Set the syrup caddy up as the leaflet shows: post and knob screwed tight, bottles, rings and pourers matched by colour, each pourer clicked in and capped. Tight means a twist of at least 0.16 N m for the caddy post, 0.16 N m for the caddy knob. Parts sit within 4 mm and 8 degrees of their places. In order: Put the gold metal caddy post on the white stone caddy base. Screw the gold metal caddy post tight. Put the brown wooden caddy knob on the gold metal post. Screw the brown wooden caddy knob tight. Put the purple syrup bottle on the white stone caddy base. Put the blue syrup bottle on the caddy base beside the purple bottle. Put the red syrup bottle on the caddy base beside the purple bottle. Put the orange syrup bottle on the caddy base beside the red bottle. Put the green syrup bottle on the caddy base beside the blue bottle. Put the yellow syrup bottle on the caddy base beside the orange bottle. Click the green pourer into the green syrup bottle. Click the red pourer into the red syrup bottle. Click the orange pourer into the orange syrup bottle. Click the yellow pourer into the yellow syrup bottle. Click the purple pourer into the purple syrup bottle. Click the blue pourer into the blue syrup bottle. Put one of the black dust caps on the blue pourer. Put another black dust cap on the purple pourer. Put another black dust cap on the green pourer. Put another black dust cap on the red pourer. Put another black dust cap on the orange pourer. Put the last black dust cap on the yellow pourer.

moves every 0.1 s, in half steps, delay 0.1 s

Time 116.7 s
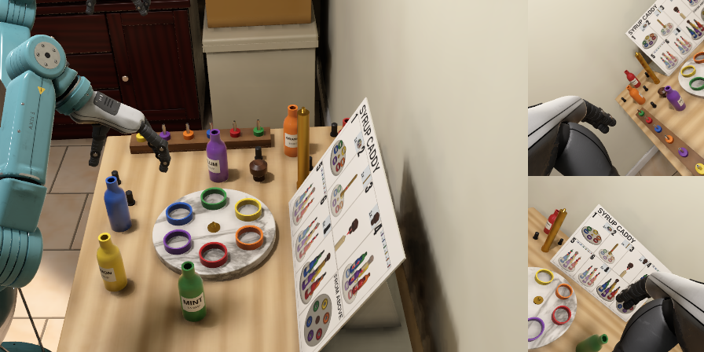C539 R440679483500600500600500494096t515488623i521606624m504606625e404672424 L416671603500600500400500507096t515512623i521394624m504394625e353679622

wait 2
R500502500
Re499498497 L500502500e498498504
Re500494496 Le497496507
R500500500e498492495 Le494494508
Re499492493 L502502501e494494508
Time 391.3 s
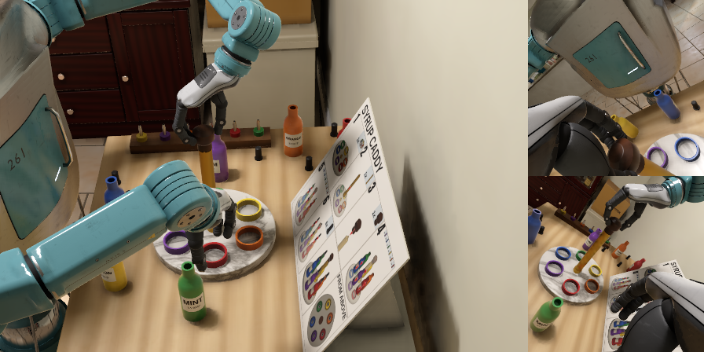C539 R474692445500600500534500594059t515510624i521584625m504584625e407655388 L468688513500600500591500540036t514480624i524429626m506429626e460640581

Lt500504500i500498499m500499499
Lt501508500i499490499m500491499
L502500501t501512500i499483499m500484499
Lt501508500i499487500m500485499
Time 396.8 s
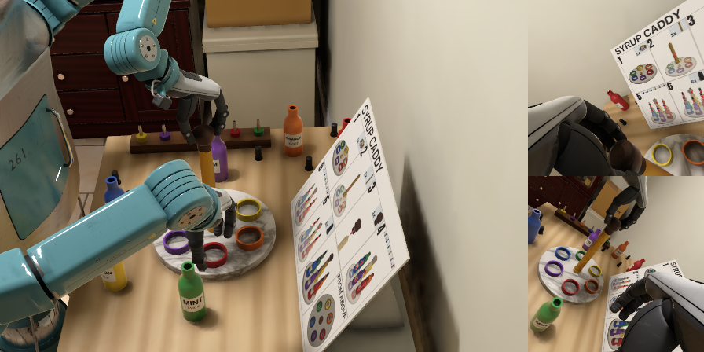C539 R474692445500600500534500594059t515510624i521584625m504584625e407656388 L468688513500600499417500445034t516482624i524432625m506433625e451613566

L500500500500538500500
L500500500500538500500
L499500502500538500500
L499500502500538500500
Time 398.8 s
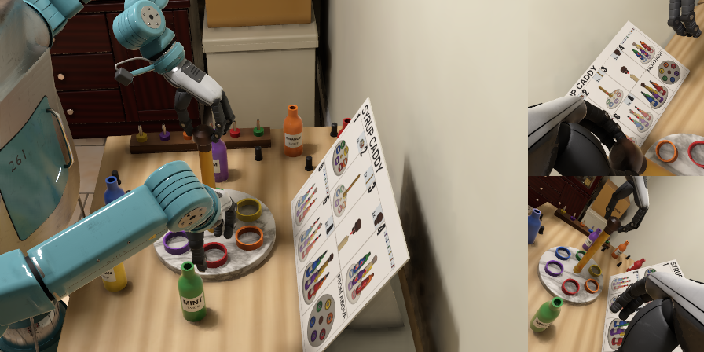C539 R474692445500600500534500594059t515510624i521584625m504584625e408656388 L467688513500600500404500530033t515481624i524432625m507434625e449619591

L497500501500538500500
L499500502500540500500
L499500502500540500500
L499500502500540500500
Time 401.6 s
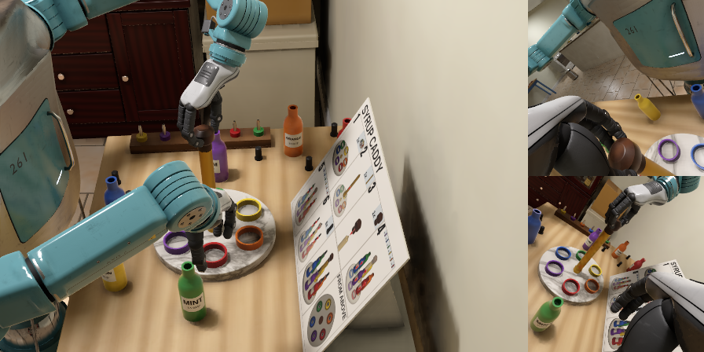C539 R474692444500600500534500594059t515510624i521584625m504584625e408657388 L468688513500600500566500575032t514479624i525431625m505432625e456641592

L504500506500540500500
L504500506500540500500
L505500504502536501500t501490498i498512497m501510497
L505500504503528499500
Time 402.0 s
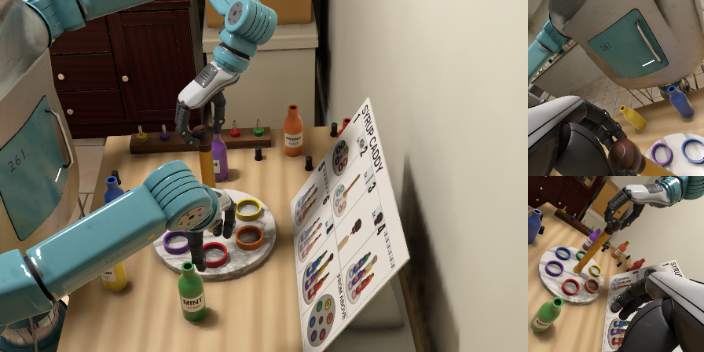C539 R474692445500600500534500594059t515510624i521584625m504584625e408656388 L468688513500600500584500554032t513479624i525431625m505432625e459642585

L504500506501520498500
hold
hold
Lt502491498i498510497m500509497
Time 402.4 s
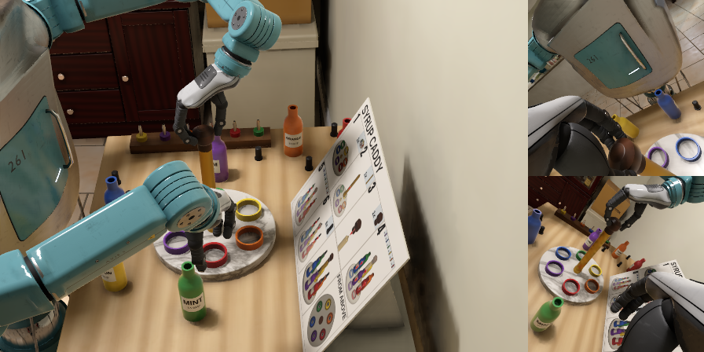C539 R474692444500600500534500594059t515510624i521584625m504584625e408656388 L468688513500600500591500540032t513479624i524431625m506432626e460642581

Lt501496499i499504499m500504499
Lt500501500i500499500m500499500
Lt500501500i500499500m500499500
Lt500502500i500499500m500499500
Lt500503500i500499500m500499500
Lt500505500i500496500m500497499
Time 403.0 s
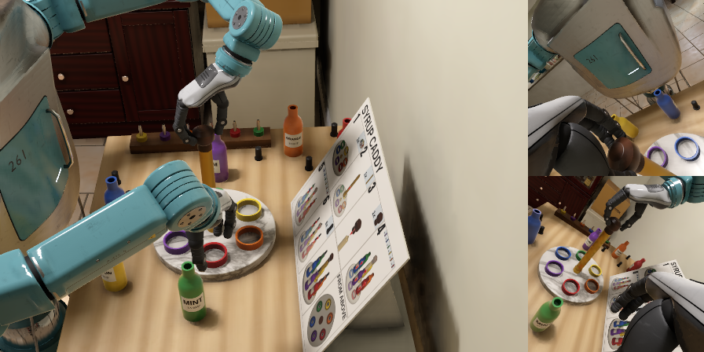C539 R474692445500600500534500594059t515510624i521584625m504584625e408656388 L468688513500600500591500541037t513480624i525428626m506428626e460642582

Lt501510501i499489500m500488499
L502500501t501511500i499485499m501484498
Lt501507500i499491500
Lt501503500m500496500
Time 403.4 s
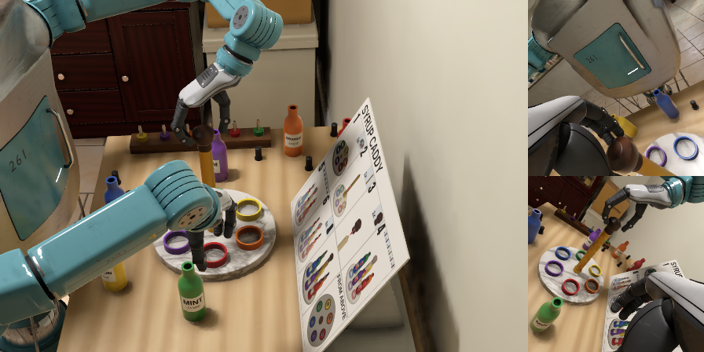C539 R474692445500600500534500594059t515510624i521584625m504584625e408656388 L468688514500600500591500541056t514489624i524418625m506418625e460642582

Li500501500
Lm500503501
L499502502
L500506504
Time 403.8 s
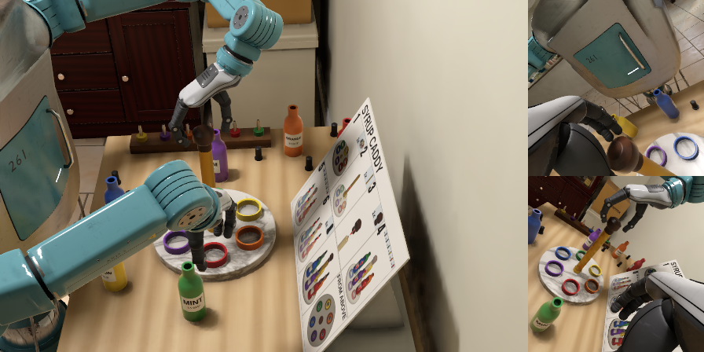C539 R474692445500600500534500594059t515510624i521584625m504584625e408656388 L468688514500600500591500541063t515492624i524415625m506414625e460642581

L500506504500484500500e494494517
L499502502500464500500
L499500502501438498500
L500502500500418500500e472490571
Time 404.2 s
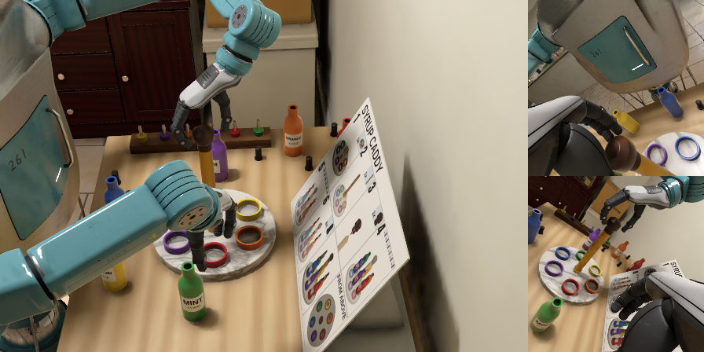C539 R474692445500600500534500594059t515510624i521584625m504584625e408656388 L468689514500600501586499552062t515492624i524415625m507415625e459641585

L500500500500406500500
L499498502500404500500
L499498502498404499500e459472560
L500498500498404499500
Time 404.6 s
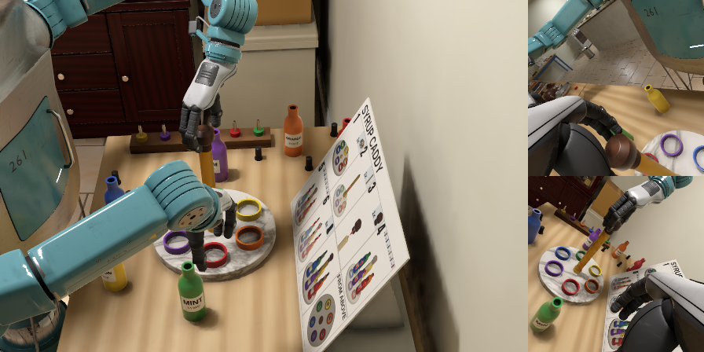C539 R474692445500600500534500594059t515510624i521584625m504584625e408656388 L468689515500600502529498596062t515492624i524415625m507415625e450637603

L500498500497410501500e464444525
L500500500497418501500
L500500500500422500500
L498498499500422500500e498478490
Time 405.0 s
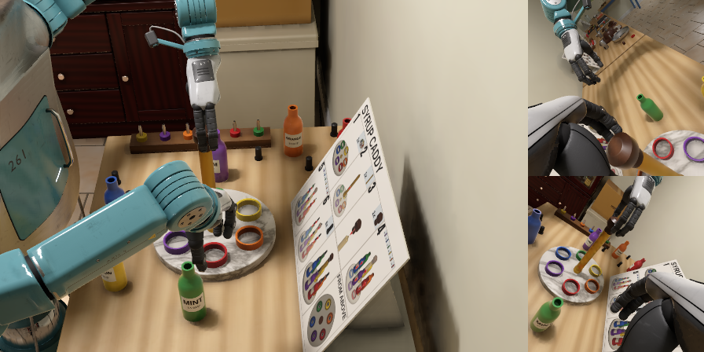C539 R474692445500600500534500594059t515510624i521584625m504584625e408656388 L467689514499600501473499596062t515492624i524415625m507415625e445628606

L498498499500420500500
L502500501498414499500
L503500499498408499500
L501500498500404500500
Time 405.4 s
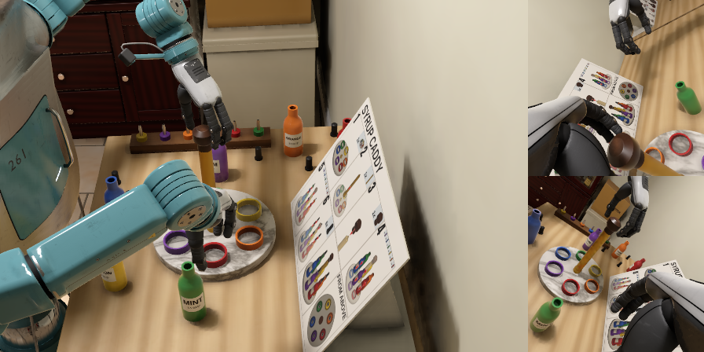C539 R474692445500600500534500594059t515510624i521584625m504584625e408656388 L467689514499600501424499565062t515492624i524415625m507415625e446623601

L501500498500402500500
L501500498500402500500e521468397
L499500497500402500500
L498500499502402501500e510480401
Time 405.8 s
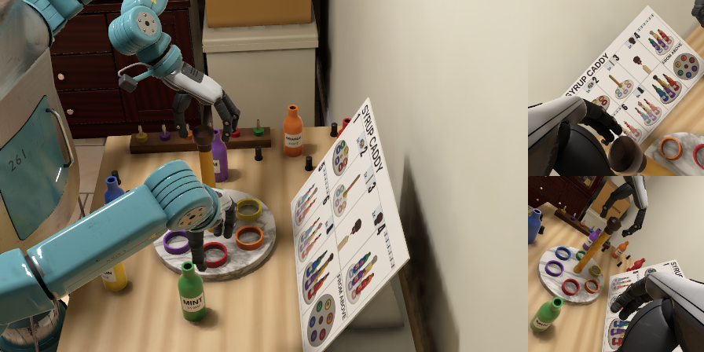C539 R474692445500600500534500594059t515510624i521584625m504584625e408656388 L467689513499600499400499500062t515492624i524415625m507415625e451617583

L497500501502404501500e501480408
L500500500502418501500
L500500500500440500500t500498500i500502500m500502500
L499502502500466500500t500495500i500506500m500505500
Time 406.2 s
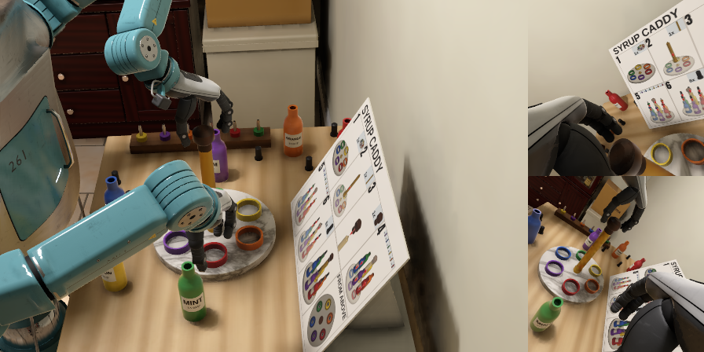C539 R474692445500600500534500594059t515510624i521584625m504584625e408656388 L468689513500600499422499438062t515492624i524415625m507415625e452614565

L499502502500486500500m500505500
Lt500495500m500504500
Lt500496500
Lt500499500i500501500
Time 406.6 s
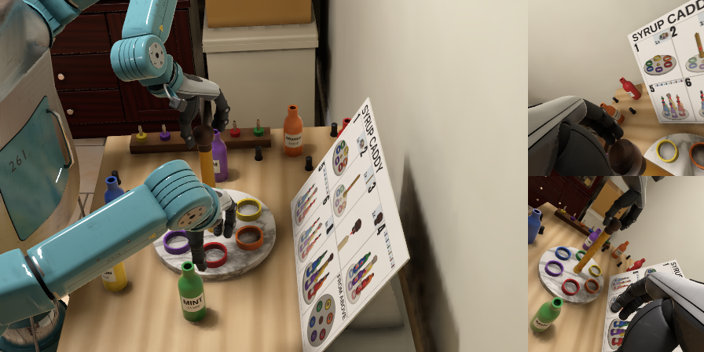C539 R474692445500600500534500594059t515510624i521584625m504584625e408656388 L468689513500600499432499426051t515487624i524421625m507420626e452614562

Lt500496500i500505500m500505500
Lt500496500m500505500
Lt500496500i500505500m500506500
Lt500501500i500505500m500506500
Li500505500m500506500
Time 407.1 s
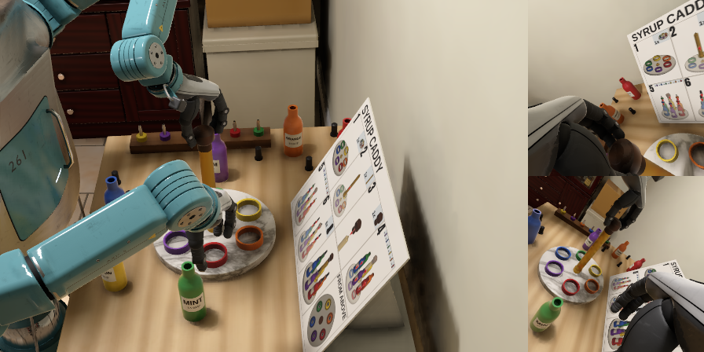C539 R474692445500600500534500594059t515510624i521584625m504584625e408656388 L468689513500600499432499426044t515484625i524425625m507425626e452614562

Li500504500m500506500
Li500504500m500506500
Li500504500m500506500
Li500504500m500506500
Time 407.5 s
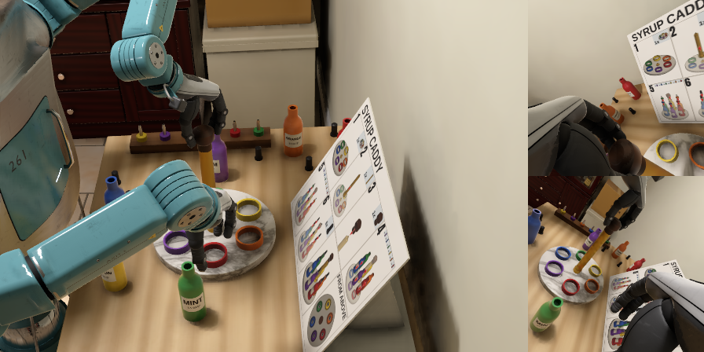C539 R474692445500600500534500594059t515510624i521584625m504584625e408656388 L468689513500600499432499426039t515485625i524431625m507433626e452614562

Li500505500m500501499
L500500500500506500500i500505500m500500499
L498500499500516500500t500492499i500501499m500504498
L498500499500526500500t501487498i499503498m500507498
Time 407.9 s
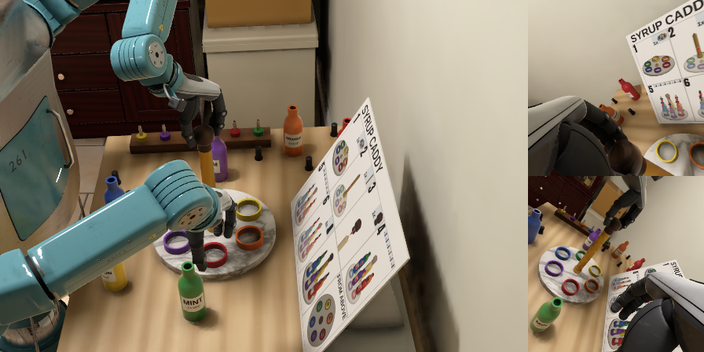C539 R474692445500600500534500594059t515510624i521584625m504584625e408656388 L468689513500600499430499429036t515486625i524435626m507435625e452614563

L501500498500534500500t501486498i499504498
L501498498500538500500i499506498m499507498e495492524
L500498500500538500500
L500498500500538500500i499507499
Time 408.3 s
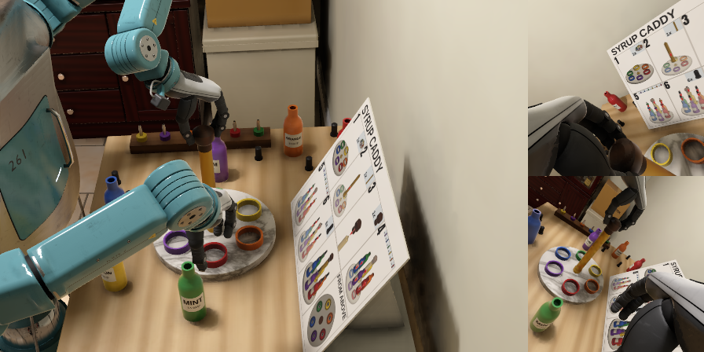C539 R474692445500600500534500594059t515510624i521584625m504584625e408656388 L468689513500600499415499448033t516483624i524434625m506436625e452614567

L501500498500538500500
L501498498500538500500t499487498
L498498499500538500500m500507498
L498498499500538500500
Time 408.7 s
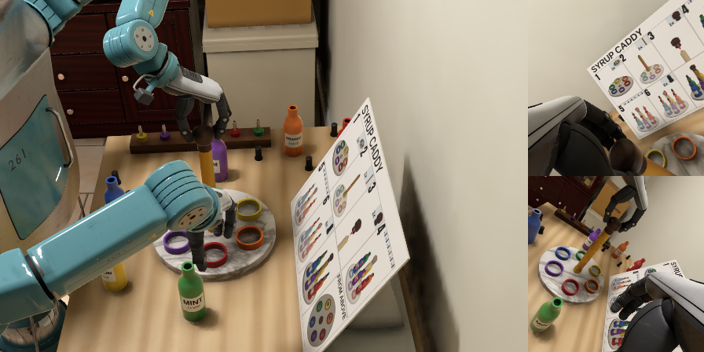C539 R474692445500600500534500594059t515510624i521584625m504584625e408656388 L468689513500600500404500474033t516483624i524434626m506436625e451614574

L497500501500538500500t499486498i499508498m500508497
L497500501499526502500t499484497i499509497m500509496
hold
Lt498485497
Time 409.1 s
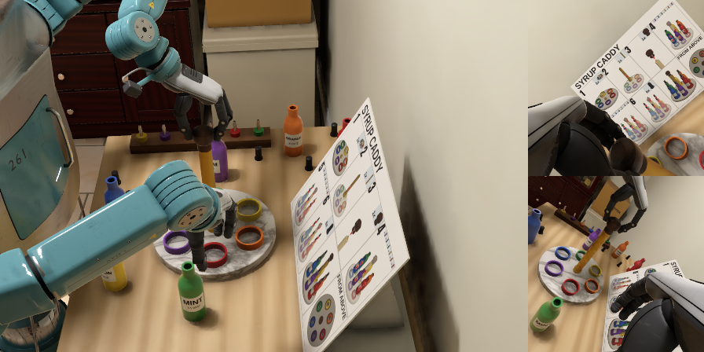C539 R475692445500600500534500594059t515510624i521584625m504584625e408656388 L468689513500600500400500496032t516482624i524433625m506436626e451616581

L497498501500500500500
hold
L497500501500506500500e495496506
L497500501499520502500
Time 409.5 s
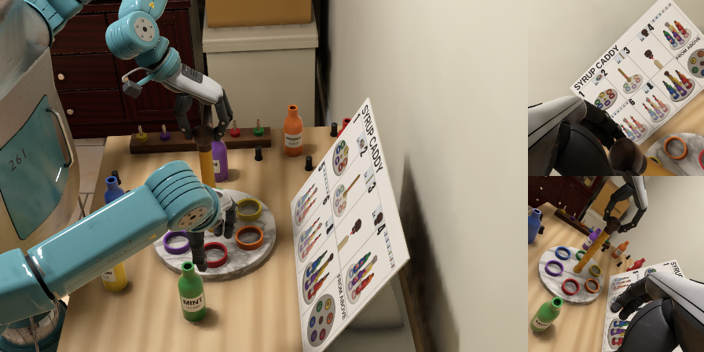C539 R475692445500600500534500594059t515510624i521584625m504584625e408656388 L468689513500600500400500497032t516482624i524433625m506436626e451616581

L497498501499532502500
L497500501500536500500
L497500501500538500500
L497500503500538500500e490510540
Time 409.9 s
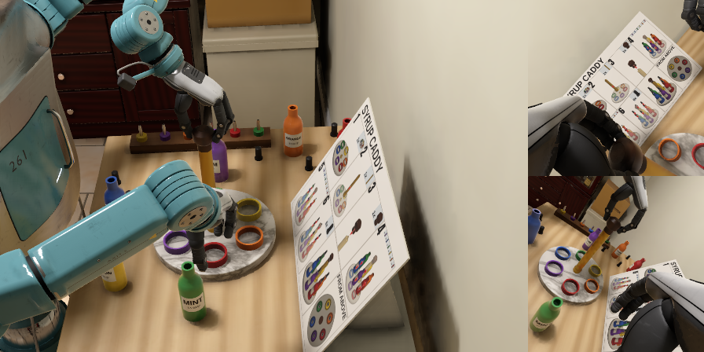C539 R475692445500600500534500594059t515510624i521584625m504584625e408656388 L468689513500600500403500523032t515482624i524433625m506436626e449618589

L497500503499538502500
L497500503499538502500
L497500501500540500500
L496500500502540501500
